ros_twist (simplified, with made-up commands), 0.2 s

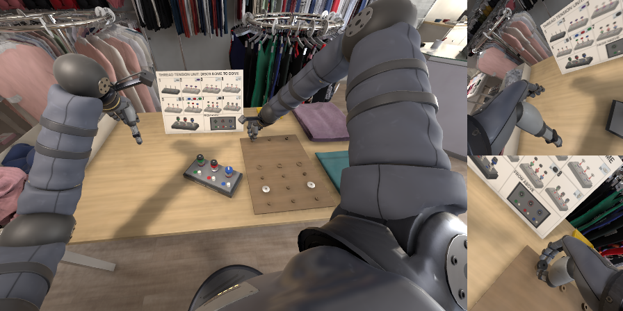R 590 -394 44, 0 0 -100, 97 -24 0, 18, tips 16 31 124, 23 64 125, 6 64 125, -10 43 57, -22 42 52. L 609 47 238, 0 0 -100, -100 0 0, 96, tips 15 12 123, 21 -106 124, 4 -106 125, -13 -107 122, -28 -104 102. Base. Camera 120 -37 545, 59 -32 -74, -47 -88 0

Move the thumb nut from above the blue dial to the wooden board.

right_twist: {linear: {x: 0.000, y: 0.000, z: -0.019}, angular: {x: 0.00, y: 0.00, z: 0.00}}
right_gripper: {position: 0.004}
right_thumb: {thumb_x: -0.005, thumb_y: -0.006, thumb_z: 0.000}
right_index: {index_x: 0.000, index_y: 0.000, index_z: 0.000}
right_middle: {middle_x: 0.000, middle_y: 0.000, middle_z: 0.000}
right_ring: {ring_x: 0.000, ring_y: -0.006, ring_z: 0.013}
right_little: {little_x: 0.004, little_y: -0.005, little_z: 0.011}
left_twist: {linear: {x: 0.000, y: 0.000, z: 0.000}, angular: {x: 0.00, y: 0.00, z: 0.00}}
left_gripper: {position: 0.096}
left_thumb: {thumb_x: 0.000, thumb_y: 0.000, thumb_z: 0.000}
left_index: {index_x: 0.000, index_y: 0.000, index_z: 0.000}
left_middle: {middle_x: 0.000, middle_y: 0.000, middle_z: 0.000}
left_ring: {ring_x: 0.000, ring_y: 0.000, ring_z: 0.000}
left_little: {little_x: 0.000, little_y: 0.000, little_z: 0.000}
cmd_vel: {linear: {x: 0.000, y: 0.000}, angular: {z: 0.00}}
